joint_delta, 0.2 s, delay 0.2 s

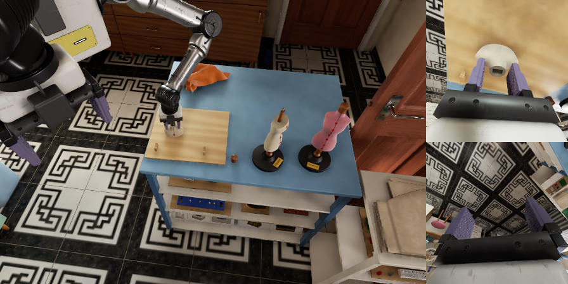R joints 113 20 -80 63 103 -115 48, 587 -136 729, 0 0 -100, 0 100 0, 94. L joints 22 56 -86 120 27 -67 40, 211 251 69, 0 0 -100, 60 80 0, 42. Torso joints 590. Base. Camera 891 -149 1029, -42 40 -82, 68 73 1

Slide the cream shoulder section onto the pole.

L504497492489498509502481 B500500500
